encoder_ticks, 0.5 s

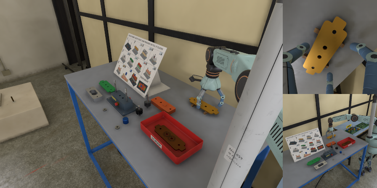R joints -61 70 28 -4 78 54, 334 627 28, -1 1 -100, 99 14 -1, 108, tips 0 -62 147, 53 31 146, -54 31 146. Torso joints 307. Base. Camera -294 96 568, 37 76 -53, 89 -46 -4
1352,2848,2371,2000,2939,2664,108,0,-62,147,53,31,146,-54,31,146,307,0,0,2048

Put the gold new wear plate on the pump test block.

1353,2850,2384,1999,2923,2664,100,0,-56,147,47,28,146,-48,28,146,307,0,0,2048
